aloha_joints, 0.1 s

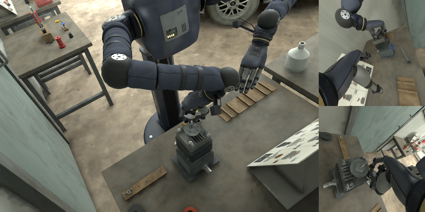R joints 103 24 -112 93 115 -107 -157, 450 -166 208, 0 0 -100, -74 -67 0, 0, tips 10 36 107, 25 56 109, 7 45 69, -10 41 62, -22 41 56. L joints 85 57 -87 126 84 -44 9, 440 76 248, 4 -19 -98, -47 87 -18, 96, tips 15 14 122, 21 -109 123, 4 -109 124, -13 -109 121, -28 -107 100. Torso joints 691. Base. Camera 896 -456 894, -63 25 -74, 52 84 -16
[1.484, 0.993, -1.513, 2.194, 1.460, -0.759, 0.164, 1.00, 0.015, 0.014, 0.122, 0.021, -0.109, 0.123, 0.004, -0.109, 0.124, -0.013, -0.109, 0.121, -0.028, -0.107, 0.100, 1.793, 0.426, -1.961, 1.624, 2.005, -1.867, -2.748, 0.00, 0.010, 0.036, 0.107, 0.025, 0.056, 0.109, 0.007, 0.045, 0.069, -0.010, 0.041, 0.062, -0.022, 0.041, 0.056, 0.691, 0.000, 0.000, 0.000]

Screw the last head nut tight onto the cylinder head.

[1.484, 0.992, -1.513, 2.192, 1.460, -0.759, 0.163, 1.00, 0.015, 0.015, 0.122, 0.021, -0.108, 0.123, 0.004, -0.109, 0.124, -0.013, -0.110, 0.121, -0.028, -0.107, 0.099, 1.791, 0.425, -1.963, 1.622, 2.004, -1.866, -2.749, 0.00, 0.017, 0.040, 0.104, 0.021, 0.051, 0.105, 0.007, 0.045, 0.069, -0.010, 0.041, 0.062, -0.022, 0.041, 0.056, 0.691, 0.000, 0.000, 0.000]
